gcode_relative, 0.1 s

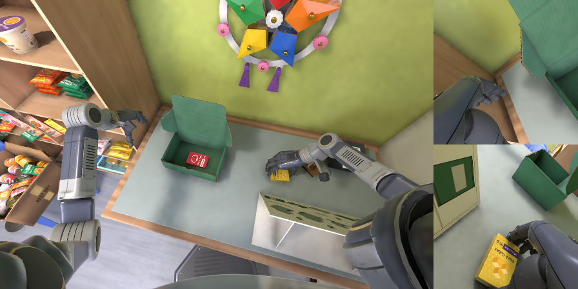R 405 -308 863, -3 0 -100, 20 98 0, 70, tips 15 9 125, 21 94 126, 5 94 125, -12 92 121, -28 93 108. L 559 247 1024, -1 0 -100, -94 35 1, 94, tips 15 8 124, 21 -101 125, 4 -101 125, -12 -101 122, -27 -101 104. Base. Head -6 57. Camera 103 -7 1607, 54 -5 -84, -10 -99 0

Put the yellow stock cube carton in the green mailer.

T1 G91 G1 X-0.3 Y0.5 Z2.4 A0.0 B0.0 C0.0 S55.3
T1 M100 (index) 0.0 -0.9 0.0
T1 M100 (middle) 0.0 -1.0 0.0
T1 M100 (ring) 0.0 -1.0 0.0
T2 G91 G1 X0.0 Y0.0 Z0.0 A0.0 B0.0 C0.0 S93.9
